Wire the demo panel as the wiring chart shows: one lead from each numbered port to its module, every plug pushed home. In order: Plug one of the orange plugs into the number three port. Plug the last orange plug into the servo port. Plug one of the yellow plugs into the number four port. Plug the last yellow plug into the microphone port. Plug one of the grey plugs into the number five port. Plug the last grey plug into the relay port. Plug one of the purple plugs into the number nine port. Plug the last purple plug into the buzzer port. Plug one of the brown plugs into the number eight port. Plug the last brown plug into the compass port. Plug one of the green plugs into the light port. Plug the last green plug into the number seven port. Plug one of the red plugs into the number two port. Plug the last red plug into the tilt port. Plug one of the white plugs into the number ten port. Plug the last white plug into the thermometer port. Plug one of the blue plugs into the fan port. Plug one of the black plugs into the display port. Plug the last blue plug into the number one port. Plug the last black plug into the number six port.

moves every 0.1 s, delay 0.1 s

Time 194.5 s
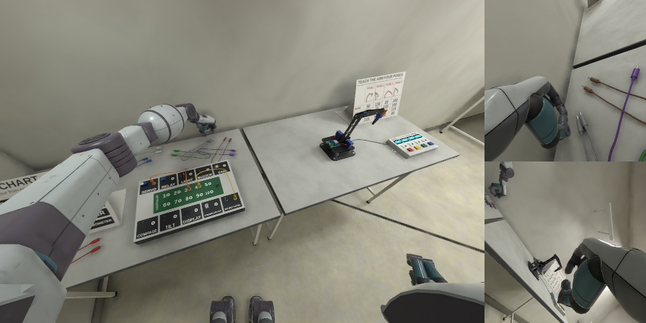C551 R616635265540557572479429568005t524540633i526577636m509554593e670531213 L446673452493600506435500424000t524451632i528437634m509444578e402586326 E500551

Li500499500m500501504
Lt501500500m500502506
Lm500501505
Lt501496498i501504498
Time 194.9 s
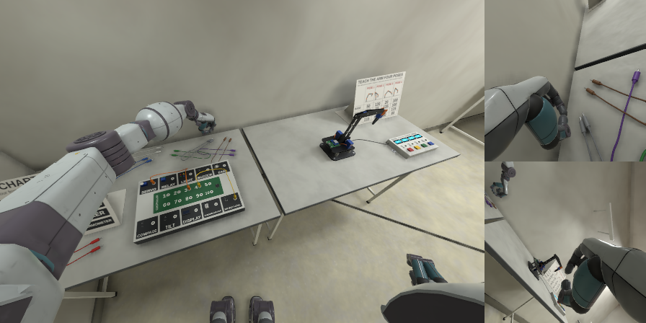C551 R616635265540557572479429568005t524540633i526577636m509554593e670531213 L446671452493600506435500424000t523452633i528435635m509445581e401584326 E500551

Lt502492496i502508496m500500501
Lm500500496
L500500500t501498499i500502499m500500496
Lt500501500i499499500
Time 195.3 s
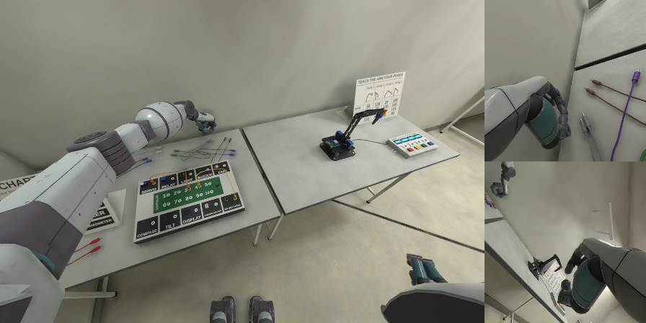C551 R616635265540557572479429568005t524540633i526577636m509554593e670531213 L446671452493600506435500424000t524451632i530436634m509445583e401585326 E500551

Lm500499500
Lm500500503
L500493500m500500504
L500474500t500497499i500503499m500501504
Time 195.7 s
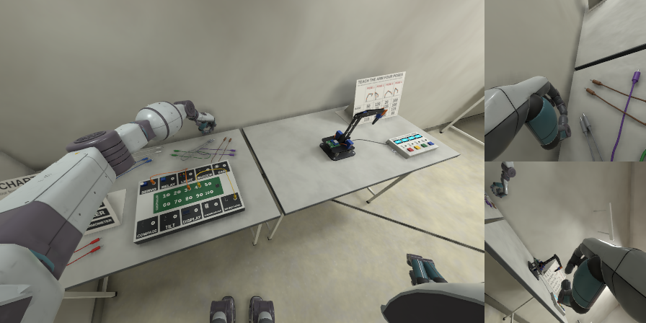C551 R616635265540557572479429568005t524540633i526577636m509554593e670531213 L446671452493600506435500424000t524453632i529435635m509445581e401584326 E500551

L499455498500501500500t501493497i501507497m500500501e477477499
L496446493499502499500t501492496i501507496m500499497e471473496
L494450484499503499500t501497499i500502499m500500496e466476491
L489458472499504499500t500501500i499499500m500500496e457480482
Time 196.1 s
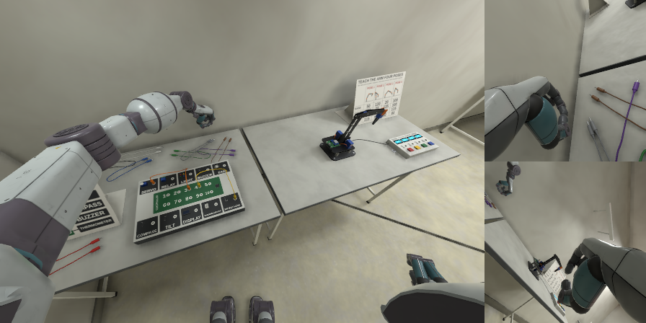C551 R616635265540557572479429568005t524540633i526577636m509554593e670531213 L445655451493600506434500425000t524451632i529436634m509445583e393577326 E500551

L485466462498504499500m500500499e452484475
L481474455498504498500i500499500m500500502e451488469
L480481451498504498500m500500504e453491466
L479485450498505498500t501497499i501503499m500500504e455491464
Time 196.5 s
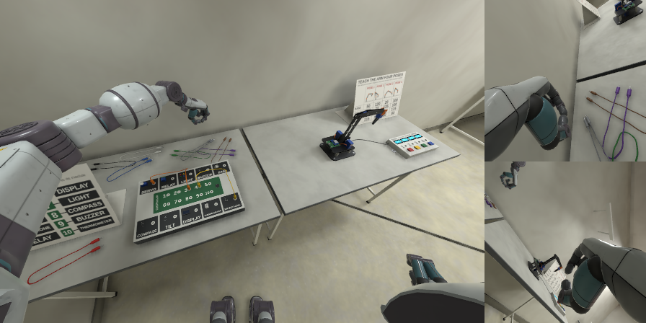C551 R616635265540557572479429568005t524540633i526577636m509554593e670531213 L440641437494600506430500428000t524453632i528435635m509445581e374570316 E500551

L479489449497505498500t501493497i501507497m500500501e459492464
L479491448497505498500t502491496i502508495m500500498e462493462
L479490448497505498500t501495498i501504498m500500496e464492461
L479491448497505498500t501500500i499500500e467491460
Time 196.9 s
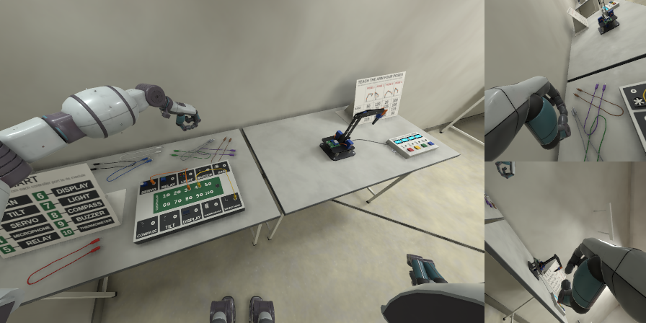C551 R616635265540557572479429568005t524540633i526577636m509554593e670531213 L432635416496600504426500433000t524451632i530436634m509445583e357566301 E500551

L479494447497505499500t500502501i498498501m500499497e469491459
L479492448498504499500m500500501e471489458
L479494448497504499500t500501500m500500503e473489457
L479493448497504498500t500499499i500501499m500501505e475487457
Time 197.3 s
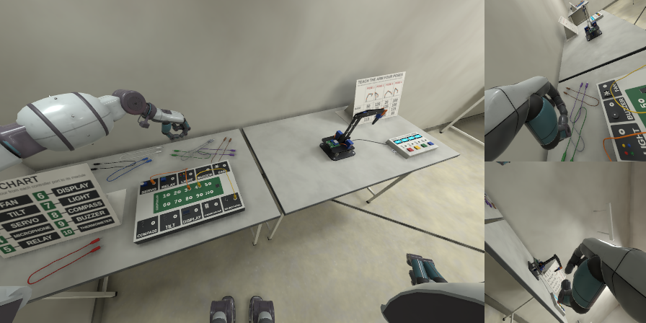C551 R616635265540557572479429568005t524540633i526577636m509554593e670531213 L423632395498600503422500438000t524452632i529435635m509444580e343562284 E500551

L478493448498504498500t501495497i501505497
L478494448498504499500t501491496i501508495m500500499
L480494450498503499500t501493497i501507496m500500496
L482495456t500498499i500502499
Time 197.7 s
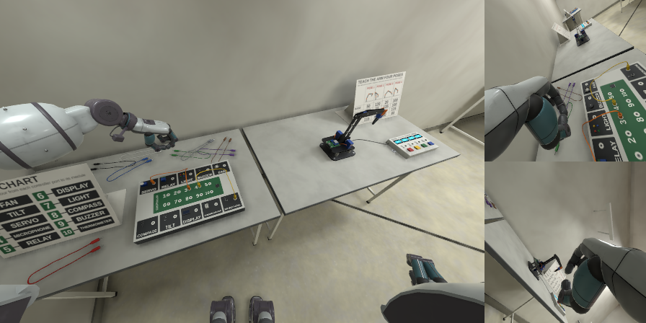C551 R616635265540557572479429568005t524540633i526577636m509554593e670531213 L414629374499600502419500442000t524451631i529436634m509445584e333557265 E500551

L486496466t500503501i499498501m500500497
L493498482i499498501m500499500
Lm500500502
L500501501t501498499i501502499m500500504
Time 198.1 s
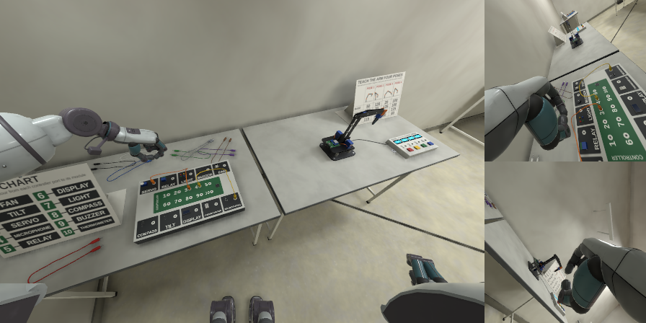C551 R616635266540557572479429568005t524540633i526577636m509554593e670531214 L409627360500600501418501443000t523453632i528434635m509445580e329552252 E500551

Lt502493497i502506496m500500502
Lt502491496i502508495m500500499
Lt501494497i501506497m500500497
L500499499t500499500i499501500m500500496
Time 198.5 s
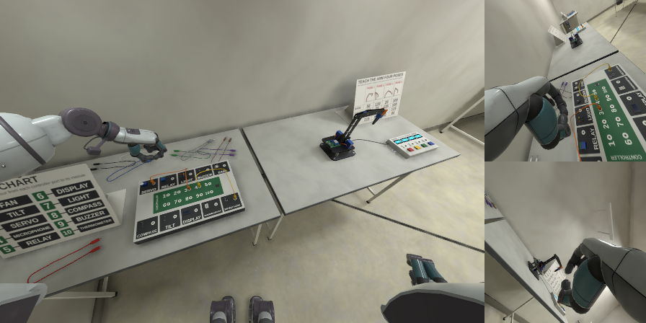C551 R616635265540557572479429568005t524540633i526577636m509554593e670531213 L409627360500600500418500443000t524450631i530436633m509445582e329552252 E500551

L500499500t500503501i498498501m500500497
Lt500503501i498498501m500499500
Lm500500503
Lt500498499i500502499m500500505
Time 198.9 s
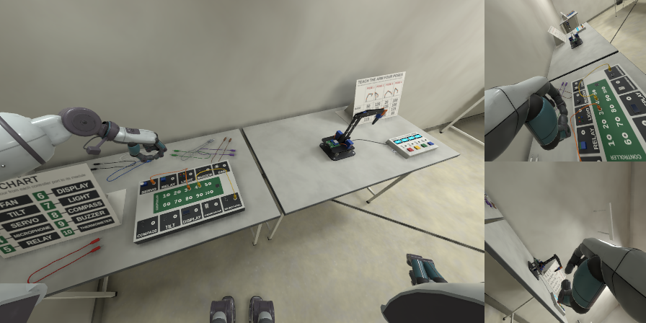C551 R616635265540557572479429568005t524540633i526577636m509554593e670531213 L409627360500600500418500443000t524453632i529435635m509445579e329552252 E500551

L500500501t501494498i501505497
L505503514498495499500t501497499i501502499m500501503
L513506532496489497500t500506501i499492501m500501506
L517508542495484496500t500513503i498485502m500500507e512512536
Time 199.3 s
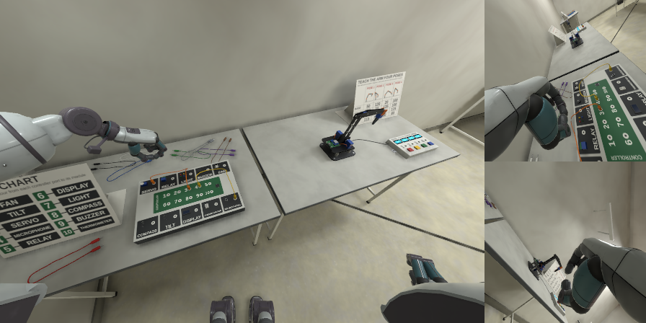C551 R616635266540557572479429568005t524540633i526577636m509554593e670531214 L409627362500600499419500441000t524451631i530436634m509445584e329553254 E500551

L516508542495482496500t500512501i498485501m500500507
L514506537496481495500t500507501i498491501
L513506532497481494500i499497500
L512505529497481494500i499500500
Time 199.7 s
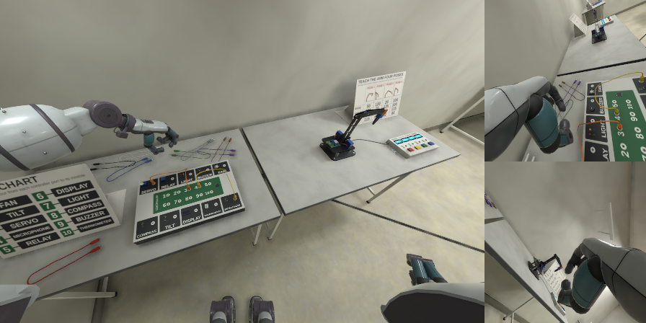C551 R616635265540557572479430568005t524540633i526577636m509554593e670531213 L416630377508599492435499424010t524463633i527420636m509446592e334558267 E500551

L512506529497481494500
L511506528498481494500
L510507527498481494500t500499500
L510506526498481494500i500501500e509506515
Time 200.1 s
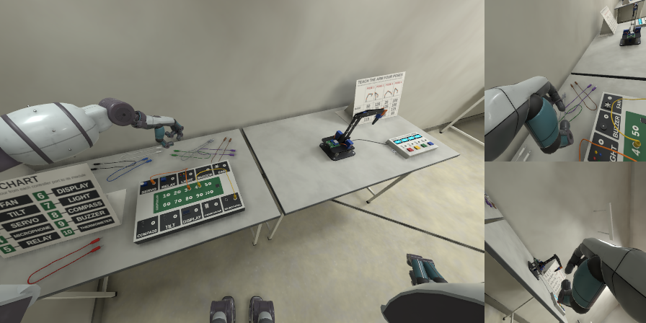C551 R616635265540557572479429568005t524540633i526577636m509554593e670531213 L422632390519598491458500409011t524464633i526420636m509446593e339562276 E500551

L510506526499481494500e509506515
L510506525500481493500e509508514
L510508524500481493500
L510507524500481493500
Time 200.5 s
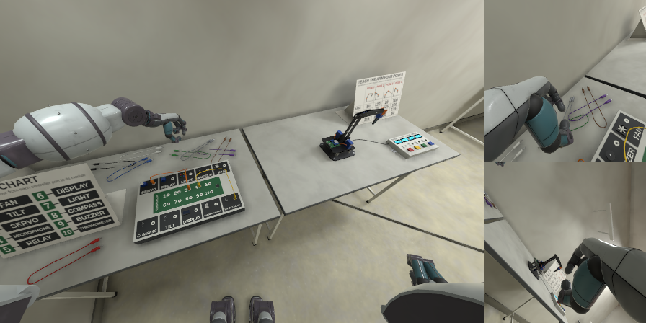C551 R616635265540557572479430568005t524540633i526577636m509554593e670531213 L426634400530595494483499401009t524463633i526421636m509446593e343564282 E500551

L510507524501481493500
L510508524501481493500
L510510524502481494500
L510511524502481494500
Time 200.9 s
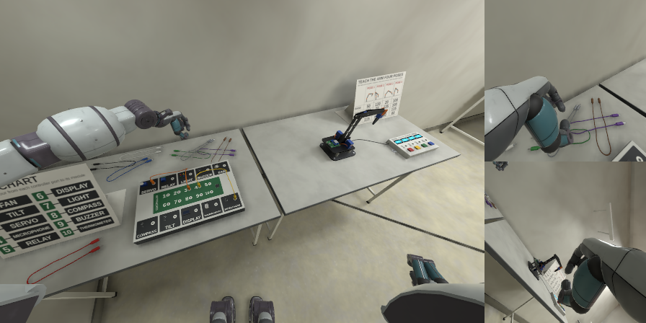C551 R616635265540557572479429568005t524540633i526577636m509554593e670531213 L431637411541591503509499400009t524463633i526421636m509446593e347570287 E500551

L510512524503481493500
L510514524503480493500
L511516523503480494500e520525511
L510520521504481494500
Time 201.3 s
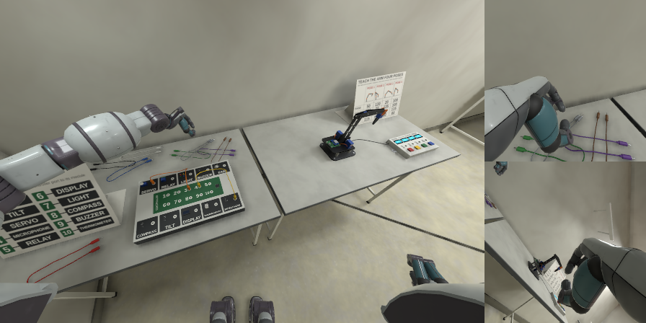C551 R616635265540557572479429568005t524540633i526577636m509554593e670531213 L435641421547587517535499406009t524463633i526421636m509446593e354579292 E500551

L509524519505481495500
L507533514505480495500
L506535511505480495500
L504542506506481495500e526539498
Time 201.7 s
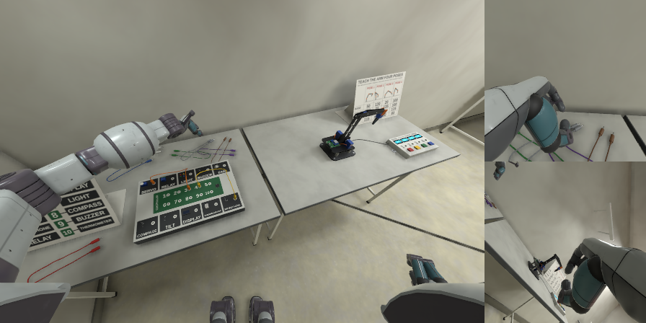C551 R616635265540557572479430568005t524540633i526577636m509554593e670531213 L439650430547581534558499419009t524463633i526421636m509446593e363591295 E500551

L503546503506481496500e528539496
L501547500505485497500e526536494
L500541499503490498500e521528495
L499528499502495499500
